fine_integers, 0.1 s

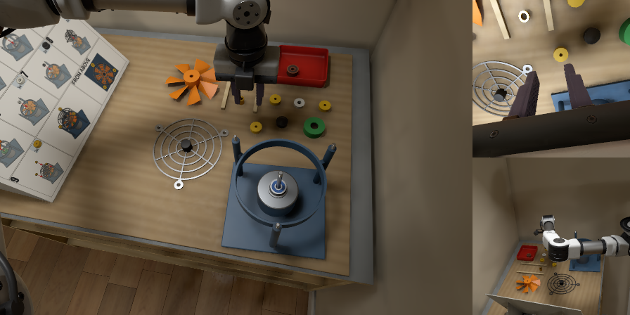R 652 -241 117, 0 0 -100, -11 -99 0, 34. Base. Camera 274 -255 605, 44 7 -90, 2 -100 -6
65174,-24129,11705,-31366,1727,76,3368,0,0,0

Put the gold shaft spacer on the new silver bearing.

69966,-22643,8106,-31388,1715,-7,3368,7,2,2
